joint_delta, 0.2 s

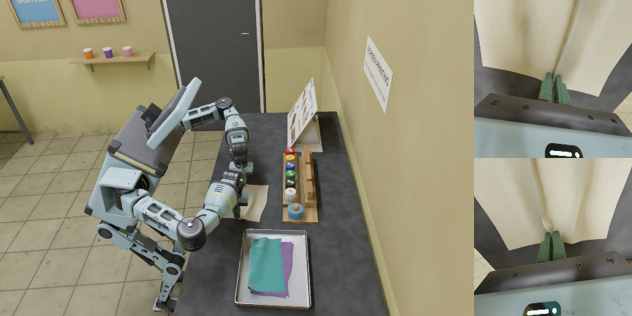R joints 115 32 -83 107 84 -94 -16, 484 -115 14, 0 0 -100, 100 1 0, 4. L joints 133 28 -106 106 -84 77 -14, 487 99 14, 0 0 -100, -100 -1 0, 7. Torso joints 308. Base. Camera 718 -1202 1112, -15 80 -58, 99 13 -9

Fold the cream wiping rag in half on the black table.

R497501498498496503497499 L496502498499497496498501 B500500500
